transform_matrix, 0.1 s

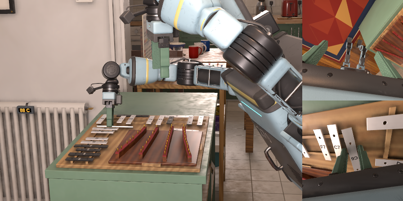R 562 -516 30, 8 28 -96, -20 -94 -29, 25. L 471 146 366, 0 0 -100, 0 -100 0, 110. Base. Camera 679 1368 600, -14 -96 -25, -99 16 -3
right matrix: 0.977 -0.197 0.085 0.562 -0.213 -0.936 0.281 -0.516 0.024 -0.292 -0.956 0.030; gripper: 0.025
left matrix: 1.000 -0.002 -0.001 0.471 -0.002 -1.000 -0.002 0.146 -0.001 0.002 -1.000 0.366; gripper: 0.110
base: 0.000 0.000 0.000

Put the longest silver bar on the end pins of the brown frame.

right matrix: 0.977 -0.196 0.085 0.562 -0.212 -0.936 0.281 -0.516 0.024 -0.292 -0.956 0.030; gripper: 0.000
